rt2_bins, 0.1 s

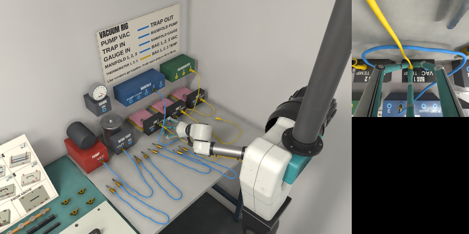R 696 -289 31, 88 -6 -47, 29 85 44, 8, tips 0 -9 199, 9 6 199, -10 5 198. Base. Camera -149 555 1101, 51 -57 -64, -74 -67 0

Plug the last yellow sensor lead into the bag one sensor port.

0 128 128 128 128 128 128 255 128 128 128 128 128 128 128 128 128 128 128 128
